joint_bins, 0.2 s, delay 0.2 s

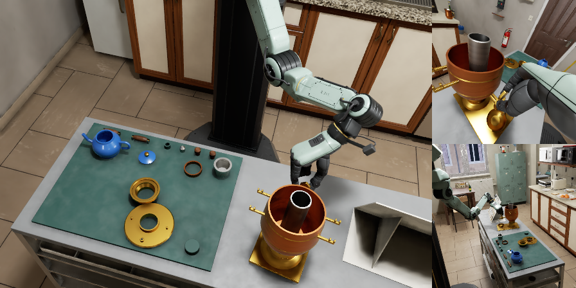R joints -49 37 77 -46 -111 105, 609 367 180, 31 10 -95, 37 -93 2, 5, tips 20 40 149, 21 73 150, 8 54 76, -13 52 67. Torso joints 691. Base. Camera 1274 298 1093, -61 -18 -77, -33 94 4

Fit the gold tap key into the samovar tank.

128 127 127 129 130 128 0 128 128 128 128 128 128 128 128 128 128 128 128 128 128 128 128
